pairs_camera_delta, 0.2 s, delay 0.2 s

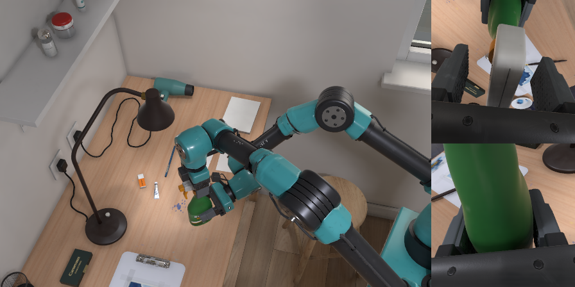R -52 216 1615, -87 48 -9, -44 -69 58, 51. L -57 122 1503, 4 63 77, 44 68 -58, 68. Camera 1551, -3 -63 -77

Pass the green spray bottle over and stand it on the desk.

R: position x=+0 y=-1 z=+0 rotation rx=+0.0 ry=-0.2 rz=+0.1 grip=-6 | L: position x=+1 y=-21 z=-35 rotation rx=+0.0 ry=-0.5 rz=-0.6 grip=+8
